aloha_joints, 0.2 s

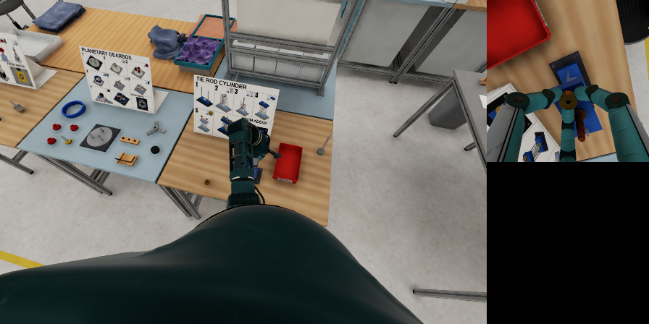R joints -15 25 73 -38 -85 -110, 546 57 957, 0 0 -100, -55 83 0, 20, tips 0 -18 152, 16 9 152, -15 9 152. Torso joints 842. Base. Camera 96 14 1720, 48 11 -87, 21 -98 0
[-0.265, 0.442, 1.282, -0.659, -1.483, -1.915, 0.13, 0.000, -0.018, 0.152, 0.016, 0.009, 0.152, -0.015, 0.009, 0.152, 0.842, 0.000, 0.000, 0.000]

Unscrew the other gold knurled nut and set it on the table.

[-0.265, 0.443, 1.285, -0.659, -1.487, -1.916, 0.13, 0.000, -0.019, 0.152, 0.017, 0.009, 0.152, -0.016, 0.009, 0.152, 0.843, 0.000, 0.000, 0.000]
